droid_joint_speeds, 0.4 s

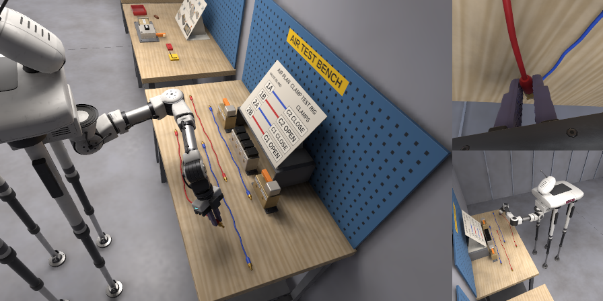R joints -9 100 90 113 -79 -63 -45, 594 -441 945, 22 -46 -86, 90 43 0, 14. Torso joints 611. Base. Camera 298 -894 1880, 38 59 -72, 89 -44 11

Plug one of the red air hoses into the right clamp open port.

[-0.12, 0.08, 0.03, 0.03, 0.16, -0.18, -0.61, 1.00, 0.000, 0.000, 0.000, 0.000]
